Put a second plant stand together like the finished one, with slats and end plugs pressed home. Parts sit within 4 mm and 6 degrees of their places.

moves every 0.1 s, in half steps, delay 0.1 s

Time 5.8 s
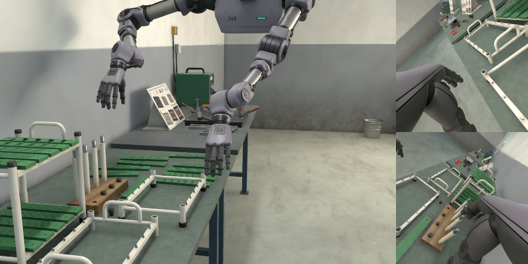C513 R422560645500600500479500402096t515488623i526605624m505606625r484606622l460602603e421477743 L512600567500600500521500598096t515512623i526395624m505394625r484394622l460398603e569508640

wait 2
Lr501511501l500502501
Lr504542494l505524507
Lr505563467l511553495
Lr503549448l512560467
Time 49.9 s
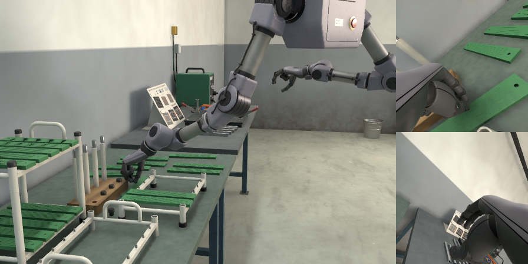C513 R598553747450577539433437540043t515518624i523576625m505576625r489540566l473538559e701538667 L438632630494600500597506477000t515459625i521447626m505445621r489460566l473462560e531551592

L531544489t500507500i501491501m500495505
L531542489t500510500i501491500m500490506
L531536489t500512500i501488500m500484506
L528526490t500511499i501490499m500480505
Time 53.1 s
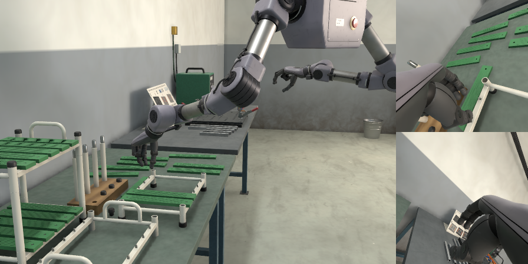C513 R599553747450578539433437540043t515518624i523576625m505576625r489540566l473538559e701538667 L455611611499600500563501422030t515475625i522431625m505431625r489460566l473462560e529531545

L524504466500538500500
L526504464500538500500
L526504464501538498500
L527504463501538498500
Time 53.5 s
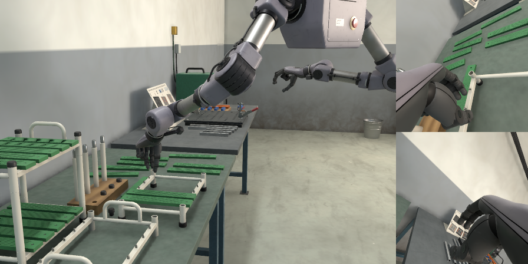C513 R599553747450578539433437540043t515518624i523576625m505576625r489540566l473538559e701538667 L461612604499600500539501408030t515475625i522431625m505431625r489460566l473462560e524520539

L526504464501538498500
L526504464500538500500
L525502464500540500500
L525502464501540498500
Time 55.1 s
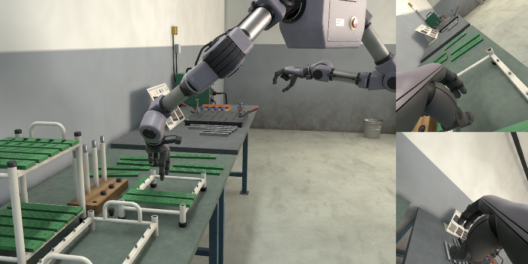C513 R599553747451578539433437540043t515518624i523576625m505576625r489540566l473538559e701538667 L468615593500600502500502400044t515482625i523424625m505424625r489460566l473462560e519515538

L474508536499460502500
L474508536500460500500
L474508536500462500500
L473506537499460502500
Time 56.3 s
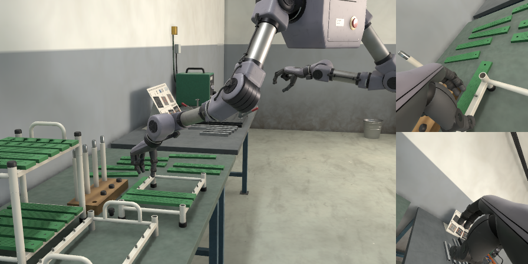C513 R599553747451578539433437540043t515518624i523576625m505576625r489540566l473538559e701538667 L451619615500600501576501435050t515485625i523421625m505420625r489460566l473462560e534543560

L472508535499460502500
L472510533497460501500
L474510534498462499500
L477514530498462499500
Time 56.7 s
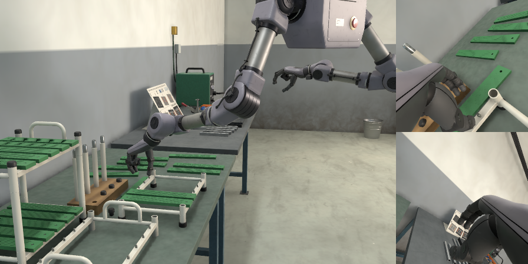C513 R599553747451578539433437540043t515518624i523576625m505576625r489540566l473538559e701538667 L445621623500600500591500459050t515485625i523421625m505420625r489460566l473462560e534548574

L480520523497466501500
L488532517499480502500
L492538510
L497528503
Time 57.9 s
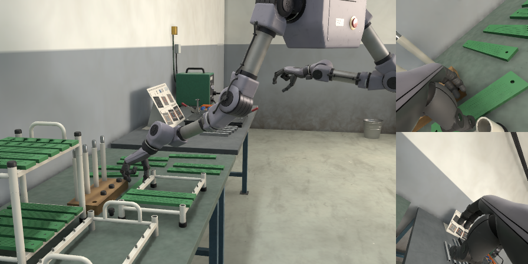C513 R599553747450578539433437540043t515518624i523576625m505576625r489540566l473538559e701538667 L440632629497600500597503478045t515485625i523421625m505431621r489460566l473462560e532551590

L513548498t500497500i500502500m500493505
L518548495t500493500i500505500m500495506
L523546495t500494500m500494507
Lt500494500i500505500m500493508
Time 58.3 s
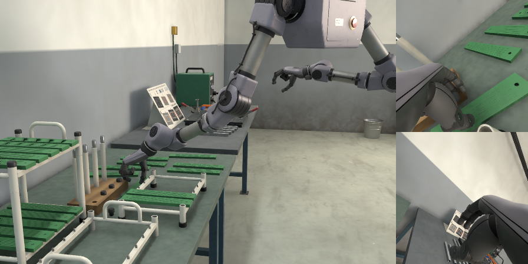C513 R598553747450577539433437540043t515518624i523576625m505576625r489540566l473538559e701538667 L438632629494600500597506478034t515480625i523425625m505439617r489460566l473462560e531550592

Lt500495500i500505500m500493508
Lt500495500i500505500m500493508
Lt500494500i500505500m500493508
Lt500494500i500505500m500493507
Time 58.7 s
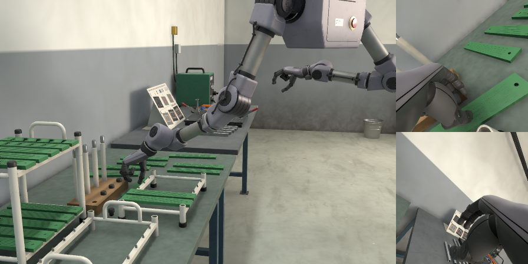C513 R598553747450577539433437540043t515518624i523576625m505576625r489540566l473538559e701538667 L438633629494600500597506478023t515474625i522431625m505443618r489460566l473462560e531551592

Lt500494500i500505500m500493507
Lt500495500i500505500m500494506
Lt500494500i500505500
Lt500494500i500505500m500494506
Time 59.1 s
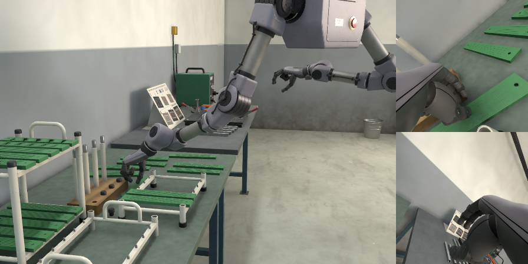C513 R598553747450577539433437540043t515518624i523576625m505576625r489540566l473538559e701538667 L438632629494600500597506477012t515467625i522437625m505444619r489460566l473462560e531551592

Lt500494500i500505500m500494506
Lt500494500i500505500m500495506
Lt500494500i499505500
Li499505500
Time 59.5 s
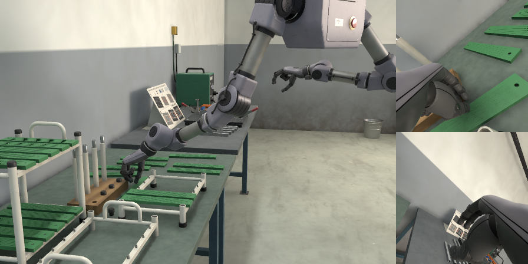C513 R598553747450577539433437540043t515518624i523576625m505576625r489540566l473538559e701538667 L438632629494600500597506477001t515460625i521443626m505445620r489460566l473462560e531551592

Li499506500m500496505
hold
Lt500505499i500497499m500498505
L530542491t500508499i501490500m500494505
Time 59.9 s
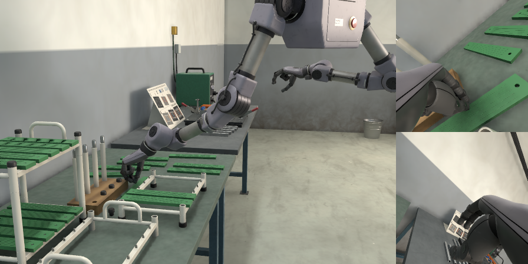C513 R598553747450577539433437540043t515518624i523576625m505576625r489540566l473538559e701538667 L437632629494600500597506477000t515459625i521447626m505446621r489460566l473462560e531550592

L532538492t500511499i501491499m500488506
L530532491t500512500i501489500m500483506
L526524492t500510500i501492500m500481505
L521512494m500482504
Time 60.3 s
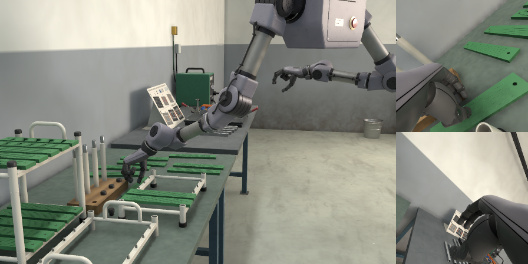C513 R599553747450578539433437540043t515518624i523576625m505576625r489540566l473538559e701538667 L440632629495600500597505478023t515473624i522434625m505437624r489460566l473462560e532551590

L514502496m500484504
L507492498m500488503
L500486500
L498488499m500496501
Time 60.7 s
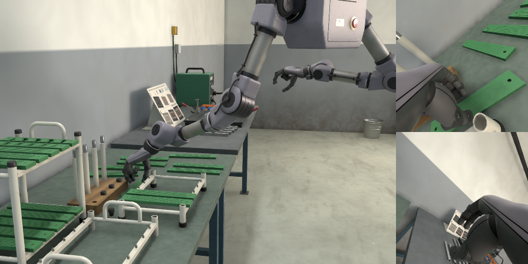C513 R599553747451578539433437540043t515518624i523576625m505576625r489540566l473538559e701538667 L442630629499600500598501478034t515475624i522431625m505423628r489460566l473462560e533551588

Lm500499500
Lm500505499
L500500500m500509498
L498498499m500508498
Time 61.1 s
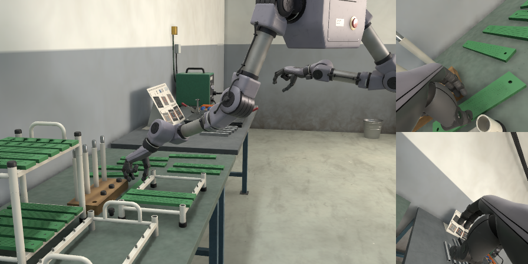C513 R599553747451578539433437540043t515518624i523576625m505576625r489540566l473538559e701538667 L442630628499600500598501478032t515476624i522431626m505426627r489460566l473462560e533551588

L498488499
L500474500m500502499
L503456499
L504442495
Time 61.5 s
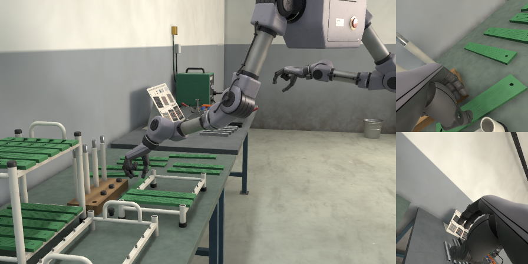C513 R599553747451578539433437540043t515518624i523576625m505576625r489540566l473538559e701538667 L442624628499600500598501478030t515476624i522431626m505431625r489460566l473462560e533550584

L509442486
L515448480500504500500
L518462478500518500500
L518478478500532500500
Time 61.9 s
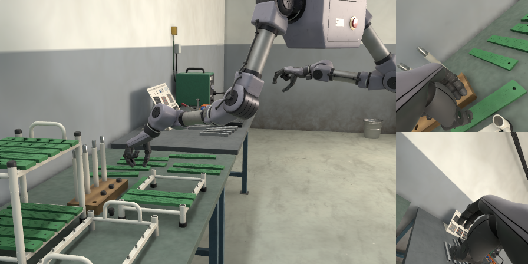C513 R599553747450578539433437540043t515518624i523576625m505576625r489540566l473538559e701538667 L444613625499600500596501473030t515476624i522431626m505431625r489460566l473462560e535548573

L516488478500538500500
L519492475500538500500
L522494471501538498500
L523498470501538498500
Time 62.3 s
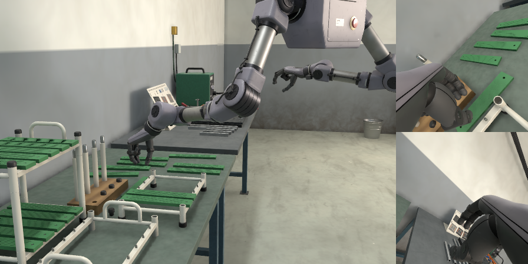C513 R599553747450578539433437540043t515518624i523576625m505576625r489540566l473538559e701538667 L449611619499600500585501447030t515476624i522431626m505431625r489460566l473462560e533542560

L523500468500538500500
L526502466502538501500
L526504464502538501500
L525504464501538498500
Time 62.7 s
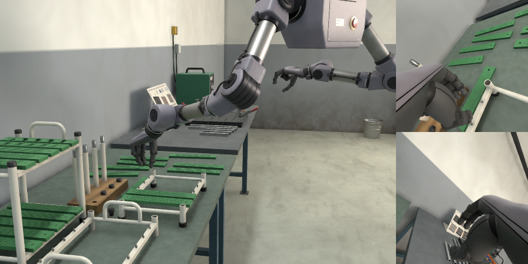C513 R599553747450578539433437540043t515518624i523576625m505576625r489540566l473538559e701538667 L454611612498600501567502426030t515476624i522431626m505431625r489460566l473462560e531534548

L525504464501538498500
L525502464500538500500
L526502464500538500500
L526504464501538498500
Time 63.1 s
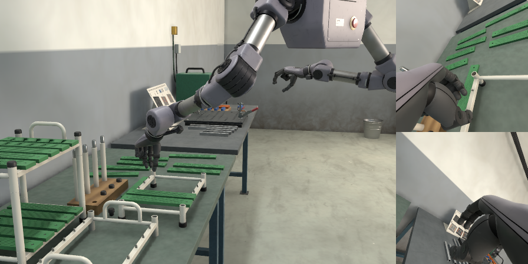C513 R599553747450578539433437540043t515518624i523576625m505576625r489540566l473538559e701538667 L459612605498600501544501410030t515476624i522431626m505431625r489460566l473462560e526523540

L526504464501538498500
L526504464500538500500
L526504464500538500500
L525502464501538498500
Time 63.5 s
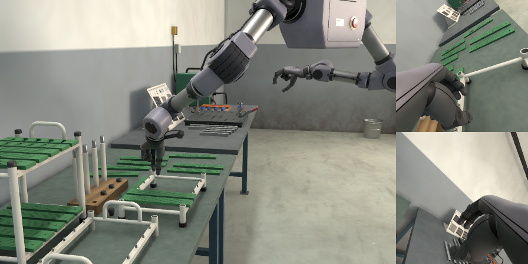C513 R599553747450578539433437540043t515518624i523576625m505576625r489540566l473538559e701538667 L465613598498600501517502401030t515476624i522431626m505431625r489460566l473462560e520514536

L524502466501538498500
L525502464498538499500
L526504464498538499500
L523504468501536498500
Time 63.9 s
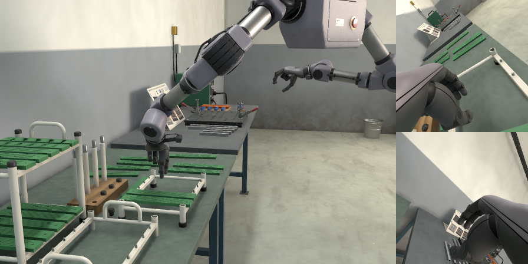C513 R599553747451578539433437540043t515518624i523576625m505576625r489540566l473538559e701538667 L471613590498600502489501401030t515476624i522431626m505431625r489460566l473462560e517510536

L515502480501522498500
hold
hold
hold
L489504513500484500500t500504500i500496500m500496500
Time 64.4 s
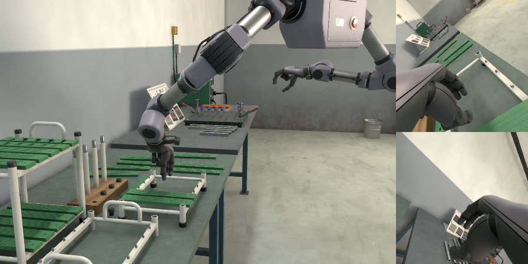C513 R599553747451578539433437540043t515518624i523576625m505576625r489540566l473538559e701538667 L473613588499600502480502402030t515476624i522431626m505431625r489460566l473462560e516510536

L479508527500470500500t500507500i501492500m500493500
L474508536500462500500t500509500i501490500m500490500
L471506537500460500500
L472506535500462500500
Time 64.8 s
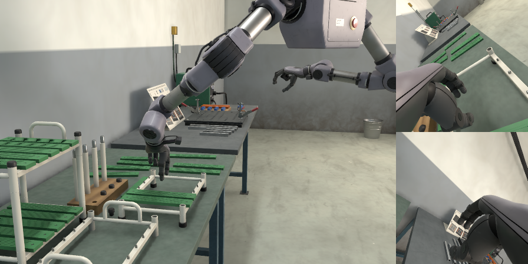C513 R599553747451578539433437540043t515518624i523576625m505576625r489540566l473538559e701538667 L468615593499600502501502400046t515483624i523422626m505422625r489460566l473462560e519514537

L474508536500462500500m500499500
L474508534500462500500
L474508536499460502500
L474508536499462502500
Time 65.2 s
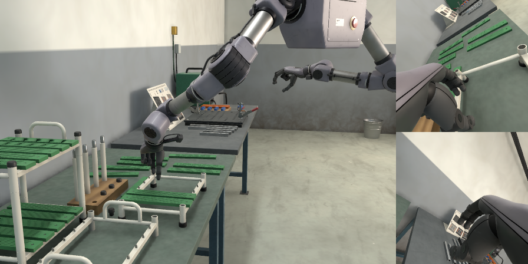C513 R599553747451578539433437540043t515518624i523576625m505576625r489540566l473538559e701538667 L463616600500600501529501404050t515485624i523421626m505420625r489460566l473462560e524523541

L474508536499460502500
L472508533499460502500
L474508536499460502500
L474508536499462502500
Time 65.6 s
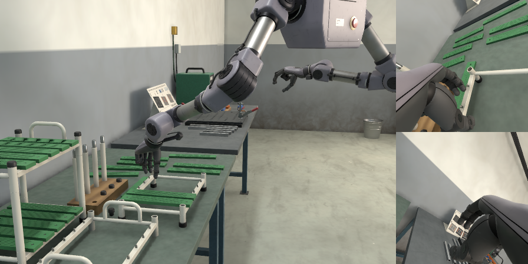C513 R599553747451578539433437540043t515518624i523576625m505576625r489540566l473538559e701538667 L457618608499600501555501416050t515485624i523421626m505420625r489460566l473462560e530534548

L474508536500462500500
L472510533500462500500
L472508535499460502500
L474508536497460501500
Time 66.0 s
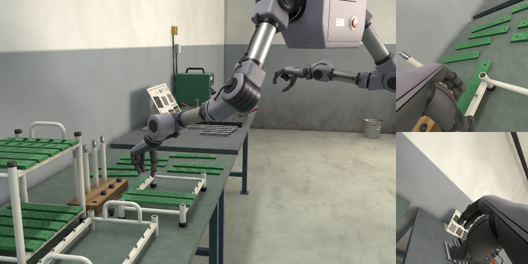C513 R599553747451578539433437540043t515518624i523576625m505576625r489540566l473538559e701538667 L451619615500600501576501435050t515485624i523421626m505420625r489460566l473462560e534543560

L474508534497462501500
L472510533500462500500
L474510534500462500500
L477514530497462501500
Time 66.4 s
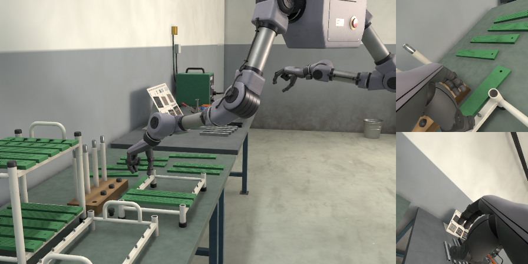C513 R599553747451578539433437540043t515518624i523576625m505576625r489540566l473538559e701538667 L445621623500600501591501459050t515485624i523421626m505420625r489460566l473462560e534548574

L481520525497466501500
L488532517498480499500
L493538508
L497526503
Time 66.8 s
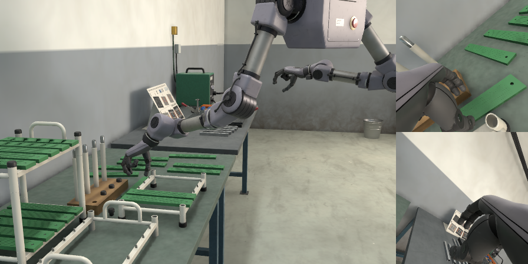C513 R599553747451578539433437540043t515518624i523576625m505576625r489540566l473538559e701538667 L442626627500600500597500477050t515485624i523421626m505420625r489460566l473462560e533551585

L500510500499500502500
hold
hold
L497516503502498501500
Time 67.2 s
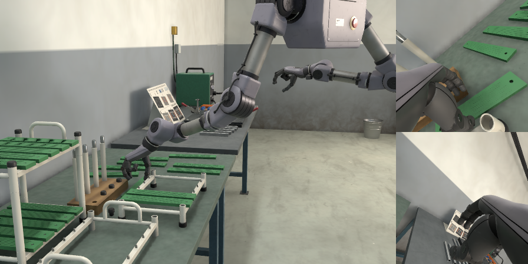C513 R599553747451578539433437540043t515518624i523576625m505576625r489540566l473538559e701538667 L442629628499600500597501477050t515485624i523421626m505420625r489460566l473462560e533551586

L496530505
L498534506
L504536501
L509542499m500490504
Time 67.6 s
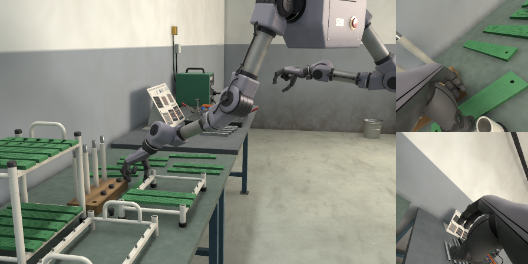C513 R599553747450578539433437540043t515518624i523576625m505576625r489540566l473538559e701538667 L440632629497600501598503478045t515485624i523421626m505430621r489460566l473462560e532550590

L513548498t500498500i500502500m500493505
L518548497t500495500i500505500m500495506
Lm500494508
Lt500495500i500505500m500493508
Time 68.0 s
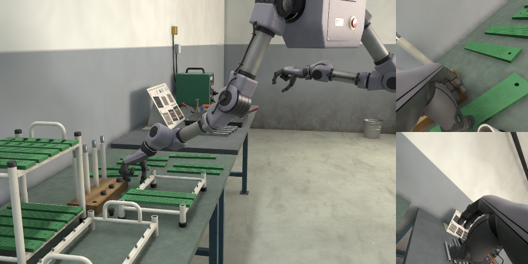C513 R598553747450577539433437540043t515518624i523576625m505576625r489540566l473538559e701538667 L438632629494600501597506478036t515482624i523424626m505438617r489460566l473462560e531550592

Lt500496501i499505500
Lt500496500i499506500m500493508
Lt500495500i499506500
Lt500494500i499506500
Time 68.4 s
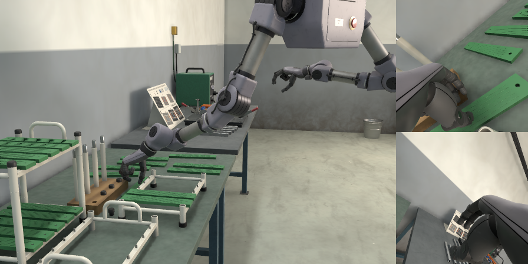C513 R598553747450577539433437540043t515518624i523576625m505576625r489540566l473538559e701538667 L437632629494600501597506478026t515477624i522431626m505442617r489460566l473462560e531551592

Lt500495500i499506500m500492508
Lt500495500i499506500
Lt500495500i499506500m500492508
Lt500495500i499506500m500493508
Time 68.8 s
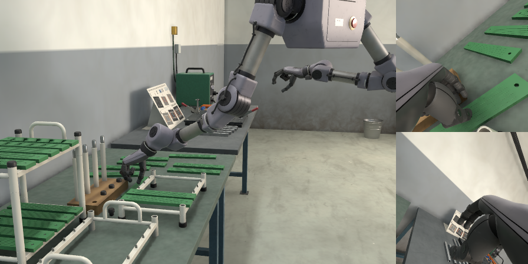C513 R598553747450577539433437540043t515518624i523576625m505576625r489540566l473538559e701538667 L438633629494600501597506478015t515471624i522438626m505444618r489460566l473462560e531551592

Lt500495500i499506500m500493507
Lt500495500i499507499m500494506
Lt500495500i499507500m500494506
Lt500495500
